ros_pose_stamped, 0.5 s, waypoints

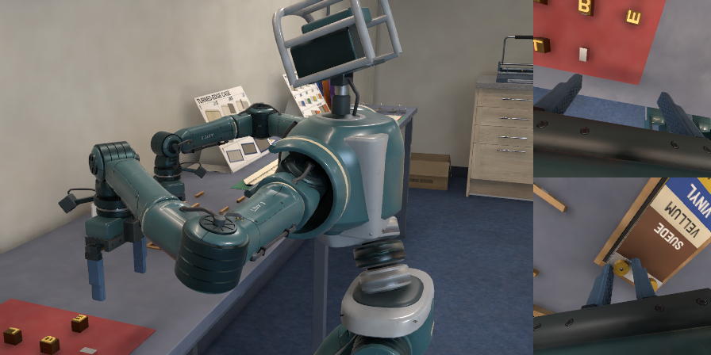R 488 -88 35, -1 0 -100, -75 66 1, 27. L 311 388 115, 0 0 -100, -2 -100 0, 109. Base. Camera -267 1193 557, 35 -90 -26, -93 -36 0
right_pose: {position: {x: 0.4879, y: -0.0885, z: 0.0346}, orientation: {x: 0.415, y: -0.910, z: -0.002, w: 0.005}}
right_gripper: {position: 0.0271}
left_pose: {position: {x: 0.3111, y: 0.3876, z: 0.1154}, orientation: {x: -1.000, y: 0.012, z: -0.002, w: 0.001}}
left_gripper: {position: 0.1089}
base: {forward: 0.0000, left: 0.0000, turn_left: 0.000}

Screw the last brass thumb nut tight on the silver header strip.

right_pose: {position: {x: 0.4881, y: -0.0888, z: 0.0345}, orientation: {x: 0.019, y: -1.000, z: 0.002, w: 0.005}}
right_gripper: {position: 0.0101}
left_pose: {position: {x: 0.3111, y: 0.3876, z: 0.1152}, orientation: {x: -1.000, y: 0.011, z: -0.002, w: 0.001}}
base: {forward: -0.0001, left: -0.0001, turn_left: 0.000}
